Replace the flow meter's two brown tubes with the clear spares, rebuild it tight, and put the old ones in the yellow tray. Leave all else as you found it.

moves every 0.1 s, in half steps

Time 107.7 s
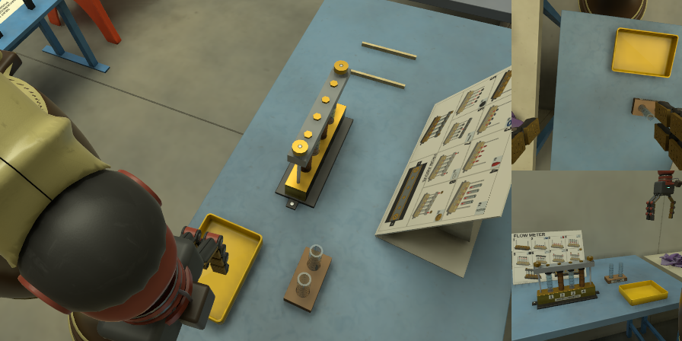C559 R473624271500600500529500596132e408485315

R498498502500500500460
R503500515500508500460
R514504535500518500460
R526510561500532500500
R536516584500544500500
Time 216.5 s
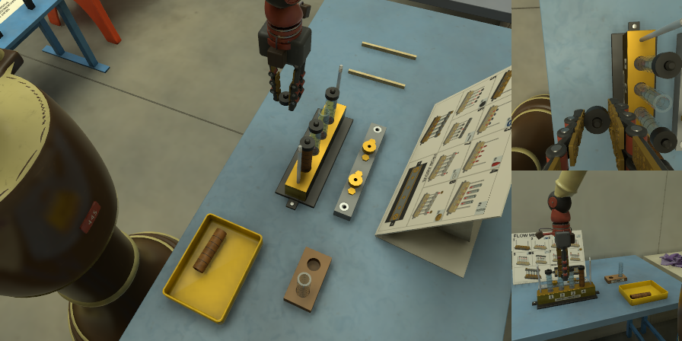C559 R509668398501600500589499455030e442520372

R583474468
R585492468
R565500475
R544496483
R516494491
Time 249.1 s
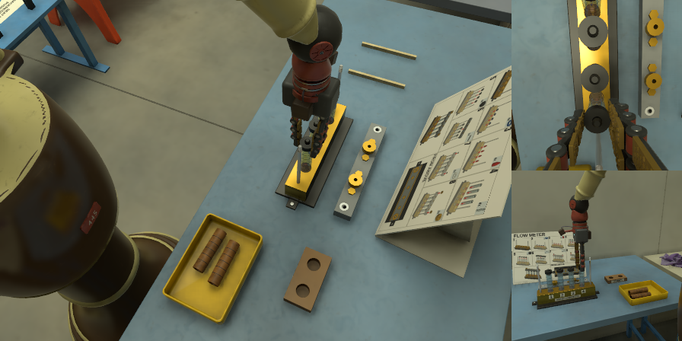C559 R517672369500600500589500455029e446525356

hold
R498498498500500500516
hold
hold
hold
hold
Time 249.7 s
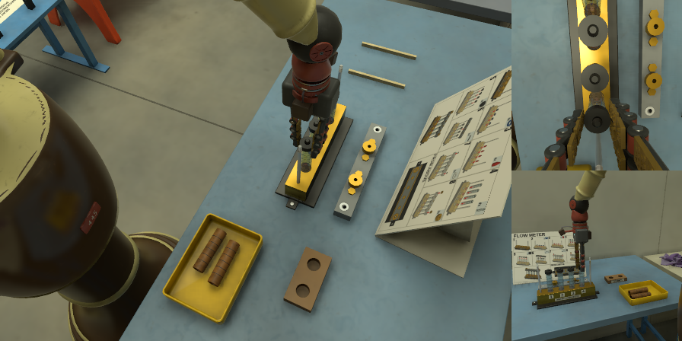C559 R517672369500600500589500455035e446525356

hold
hold
hold
R496492499
R496474499
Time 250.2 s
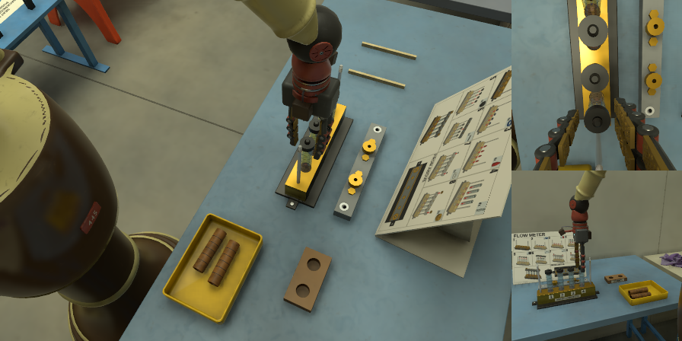C559 R517672369500600500589500455046e446525356

R502454498500500500512
R530446493
R555456487500496502500
R573478489500486502500
R574496495500470500500
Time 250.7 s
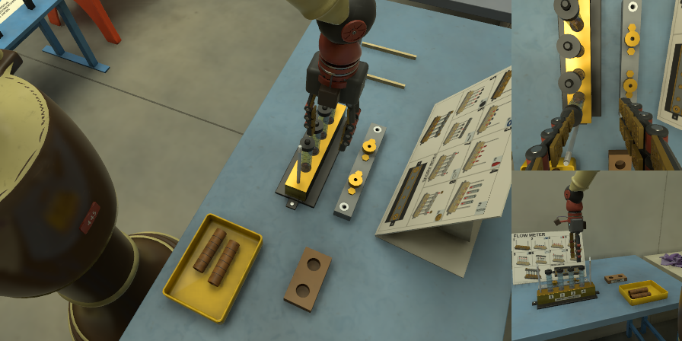C559 R529663367499600500592501461058e448524355

R560506503500440500500
R551502509500412498500
R542502514500398498500
R542506514500396498500
R540512513500396498500
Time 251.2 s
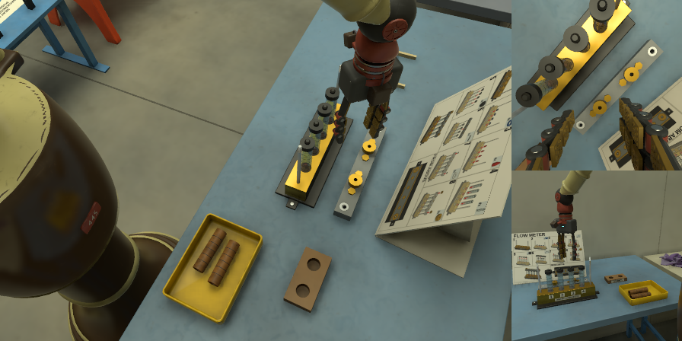C559 R542665370499600500592501540058e457533356

R538516513500396498500
R533520510500396498500
R525524508500396498500
R517530505500396498500
R511534504500396498500
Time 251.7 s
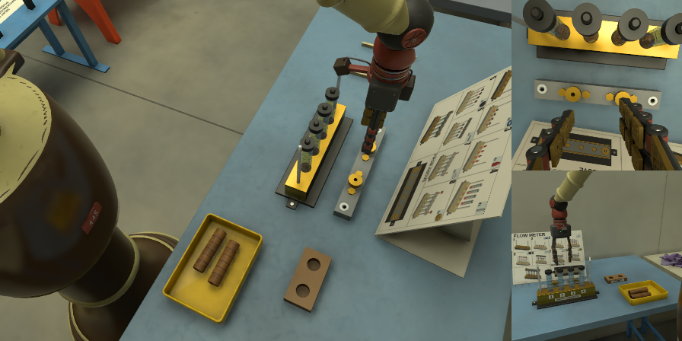C559 R550673372499600500523500597058e463543358

R508540503500396498500
R504542501500396498500
R498548500498396500500
R498548498498396498500
R496550499500396498500
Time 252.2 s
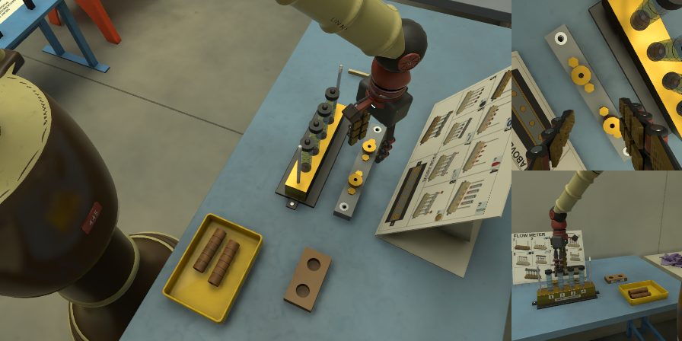C559 R551686373500600500435500576058e467552359

R496548499500402498500
R496544499500434498500
R498536500500470498500
R496522497500492500500
hold
